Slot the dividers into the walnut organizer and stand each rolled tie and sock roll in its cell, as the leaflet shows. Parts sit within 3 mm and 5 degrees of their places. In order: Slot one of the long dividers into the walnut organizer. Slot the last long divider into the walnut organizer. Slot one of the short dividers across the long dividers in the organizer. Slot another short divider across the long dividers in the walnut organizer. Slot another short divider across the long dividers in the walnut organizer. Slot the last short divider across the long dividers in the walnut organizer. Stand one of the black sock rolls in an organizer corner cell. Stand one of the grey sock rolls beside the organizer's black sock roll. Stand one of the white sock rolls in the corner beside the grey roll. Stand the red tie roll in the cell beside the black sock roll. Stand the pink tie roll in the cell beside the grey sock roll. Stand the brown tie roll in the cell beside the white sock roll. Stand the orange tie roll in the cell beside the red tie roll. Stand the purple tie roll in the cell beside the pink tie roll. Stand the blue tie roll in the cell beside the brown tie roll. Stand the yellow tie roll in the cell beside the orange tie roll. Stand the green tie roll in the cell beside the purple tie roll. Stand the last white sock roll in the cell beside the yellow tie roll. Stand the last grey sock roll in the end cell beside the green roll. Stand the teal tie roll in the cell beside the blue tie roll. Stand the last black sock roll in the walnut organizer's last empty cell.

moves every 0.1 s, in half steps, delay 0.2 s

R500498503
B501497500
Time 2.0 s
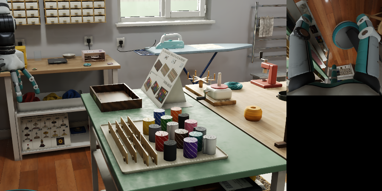C516 R378587559500600500441500581158t500410647i585472647m553573647r447573647l415472647e342457625

B502488500
R503500500 B504477500
B507465500
B509455500
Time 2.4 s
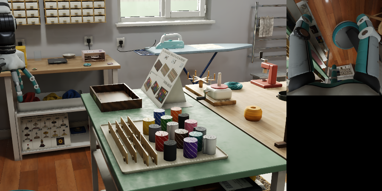C516 R380587557500600500441500581158t500410647i585472647m553573647r447573647l415472647e343457624

B511448500
B512442500
B512438500
B512436500
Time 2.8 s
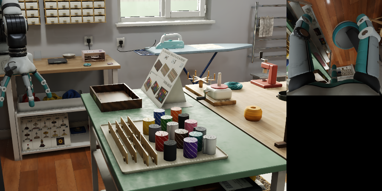C516 R395587543500600500441500581158t500410647i585472647m553573647r447573647l415472647e357457611

B512437499
B512439499
B511444500
B510452500
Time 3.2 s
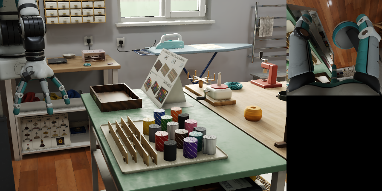C516 R416587523500600500441500581158t500410647i585472647m553573647r447573647l415472647e377457593

B508461500
B506471500
B503482500
hold
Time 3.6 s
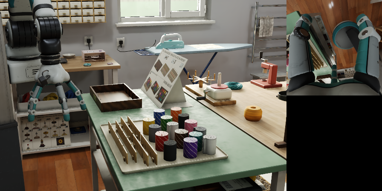C516 R431587510500600500441500581158t500410647i585472647m553573647r447573647l415472647e393457578

R497498502
hold
hold
hold
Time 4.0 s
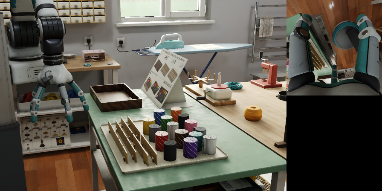C516 R432587508500600500441500581158t500410647i585472647m553573647r447573647l415472647e396456575

hold
hold
hold
hold
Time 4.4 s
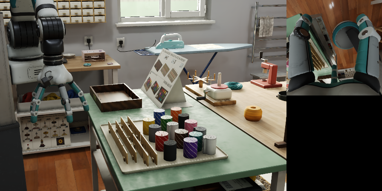C516 R432587508500600500441500581158t500410647i585472647m553573647r447573647l415472647e397457574

Ri505498498l495498498
Ri514496493l486496493
Ri518494490l482494490
Ri520494486l480494486
Ri515495488l485495488
hold
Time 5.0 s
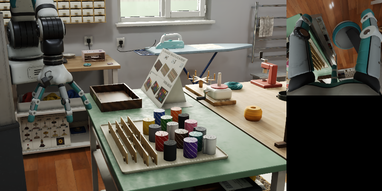C516 R432587508500600500441500581158t500410647i598468641m553573647r447573647l402468641e397457574

hold
hold
R501500504t500502500m499498500r501498500
R501500504502502499500t500505500m497496500r503496500
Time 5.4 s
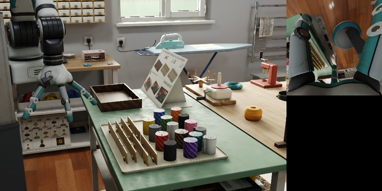C516 R432587508500600500441500581158t500410647i612464630m553573647r447573647l388464630e397457574

Rt500508500m495493500r505493500
Rt500510500m494492500r506492500
Rt500510500m494492500r506492500
Rt500508500m494492500r506492500
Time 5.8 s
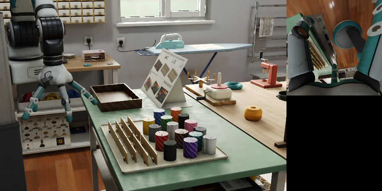C516 R433588508501600501442500582149t500417647i612464629m549566647r451566647l388464629e397457574

Rt500506500m494492500r506492500
Rt500505500m494491500r506491500
R501498504t500506500m494491500r506491500
Rt500507500m493491500r507491500
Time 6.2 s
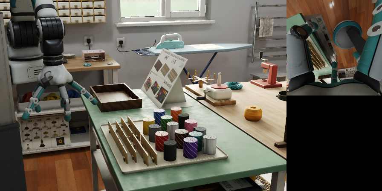C516 R433588508501600501442500582125t500428647i612464629m541556647r459556647l388464629e397457574

Rt500508500m493491500r507491500
Rt500508500m493491500r507491500
Rt500508500m493491500r507491500
Rt500508500m493491500r507491500
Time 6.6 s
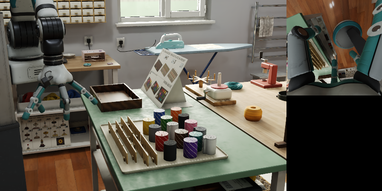C516 R433587508501600501442500582101t500437647i612464629m533545647r467545647l388464629e397457574

Rt500508500m493491500r507491500
Rt500509500m493491500r507491500
Rt500510500m493490500r507490500
Rt500511500m493490500r507490500
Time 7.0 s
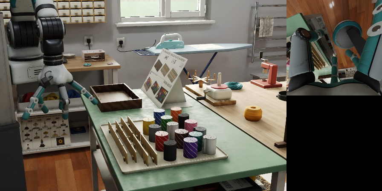C516 R433587508501600501442500582076t500447647i612464629m525535647r475535647l388464629e397457574

Rt500511499m493490499r507490499
Rt500511499m496495499r504495499
Rt500511500m497495500r503495500
Rt500511500m498497500r502497500
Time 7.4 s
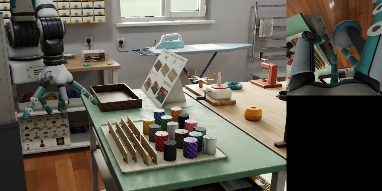C516 R433587508501600501442499582049t500461647i612464629m517523647r483523647l388464629e397457574

Rt500506500m499499500r501499500
Rt500508496i498501502m495493496r505493496l502501502
Rt500501500i501500500m500499500r500499500l499500500
R498500504499502498500m500499500r500499500
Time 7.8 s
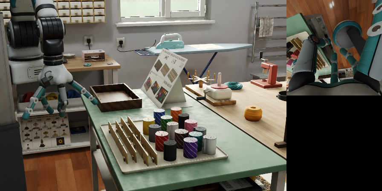C516 R433587508501600501442500582036t500472646i612464629m514520647r486520647l388464629e397457574

R495502506499504498500t500507498i498501502m497495498r503495498l502501502
Rt500517492i494502505m491488493r509488493l506502505
Rt500500501i500500499m502503501r498503501l500500499
Rt500494504
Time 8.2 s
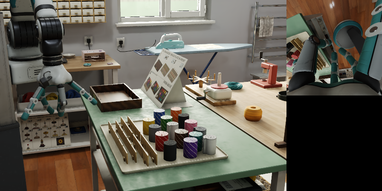C516 R432588509501600501444500583024t500478644i611464630m512515645r488515645l389464630e396456575

hold
R500498503i501499500l499499500
R502500506500494500500
R507502513500482500500i500500501l500500501
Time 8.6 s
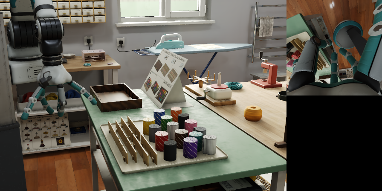C516 R432588509501600501444500583032t500476646i612464629m514519646r486519646l388464629e396456575

R512504521500468500500
R515504528500456500500
R518504532500450500500i501500499l499500499
R521504532500448500500
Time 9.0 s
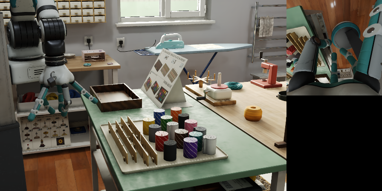C516 R434589512501600501430500572033t500476647i612464630m515520646r485520646l388464630e397456576

R521506532500448500500
R519506533500448500500i502499498l498499498
R519506533500448500500
R521506532502448499500
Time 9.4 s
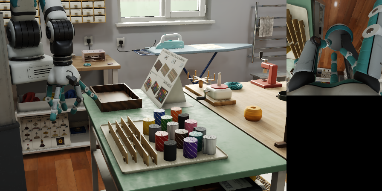C516 R438590519500600501408500539033t500476647i611464631m515520646r485520646l389464631e398456578

R519506530502448499500
R519506530499448498500
R519506533499448498500
R519506533500448500500
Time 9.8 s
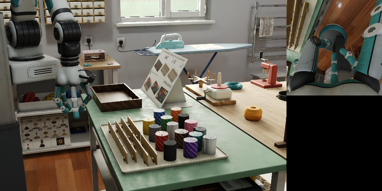C516 R442592525500600502400500500033t500476647i613463629m515520646r485520646l387463629e399455580

R519506533500448500500
R521506532500448500500
R521504532500448500500
R518506532502448499500
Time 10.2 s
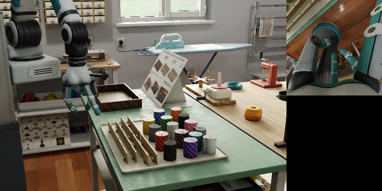C516 R446593532500600501408500461033t500476647i613463629m515520646r485520646l387463629e401455582

R518506532502448499500
R519506533499450498500
R519506533499450498500
R518506532500448500500
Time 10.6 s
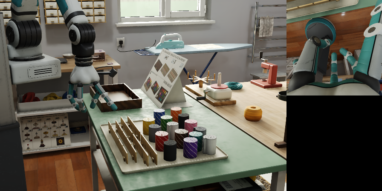C516 R451595539499600501430500429033t500476647i613463629m515520646r485520646l387463629e403455584

R519506530500448500500
R519506530502448499500
R519506533502448499500
R518506532500448500500
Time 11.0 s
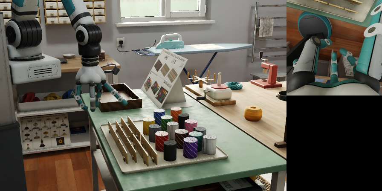C516 R455596546500600500463500407033t500476647i613463629m515520646r485520646l387463629e405455586

R519506530500448500500
R519506530500448500500
R519506530500448497500
R518506532500448497500
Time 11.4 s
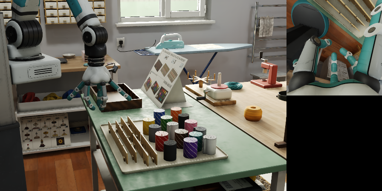C516 R459598552499600500501500400033t500476647i613463629m515520646r485520646l387463629e407455588

R518506532500448500500
R518506532500448500500
R519506530500448500500
R519506530502448499500
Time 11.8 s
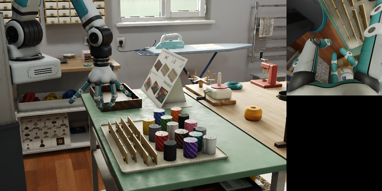C516 R463599559500600500540500408033t500476647i613463629m515520646r485520646l387463629e409456590

R518504529502452499500
R516504525500456500500
R512504521500462500500
R507504517502472499500
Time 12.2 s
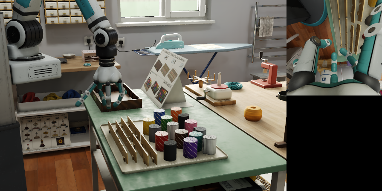C516 R467601566500600500571500430033t500476647i613463629m515520646r485520646l387463629e412456591

R504502509502484499500
R501500504
hold
hold
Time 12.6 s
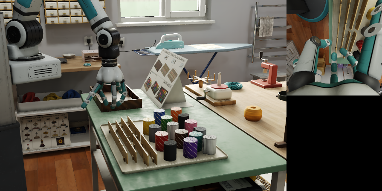C516 R469601569500600501583500444033t500476647i613463629m515520646r485520646l387463629e413457592

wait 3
R499498498
hold
hold
R497500500500498500500
R498504501500494500500
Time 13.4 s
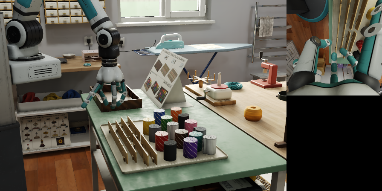C516 R469601568500600501583500444033t500476647i613463629m515520646r485520646l387463629e413457592

R500508503500486500500
R504512505499478498500
R504516505499472498500
R504518505500470500500
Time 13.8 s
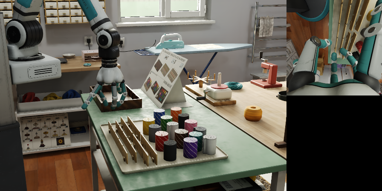C516 R469602569500600501585500448033t500476647i613463629m515520646r485520646l387463629e414457592

R505518504500470500500
R504518505500470500500
R504518505500470500500
R505518506500470500500
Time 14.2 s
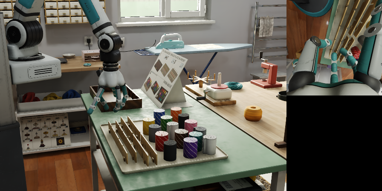C516 R470606570500600500595500468033t500476647i613463629m515520646r485520646l387463629e418459591

R506516505500470500500
R504518505500470500500
R504518505499470498500
R504518505499470498500
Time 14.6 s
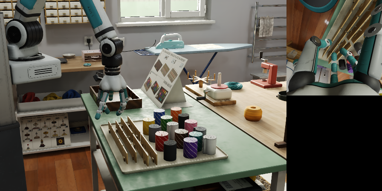C516 R471610571500600501600500490033t500476647i613463629m515520646r485520646l387463629e422461590

R504518505500470500500
R504516505500472500500
R502514503500476500500
R501510502500482500500
